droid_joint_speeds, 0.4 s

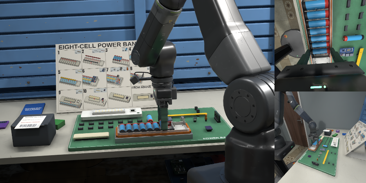R joints -18 40 102 0 38 121, 481 72 59, 0 0 -100, 97 -23 0, 70. Torso joints 474. Camera -613 470 476, 93 -27 -26, -29 -96 -4

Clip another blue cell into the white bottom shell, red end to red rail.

[0.00, -0.04, -0.01, 0.00, 0.05, 0.00, 0.36, 0.000]
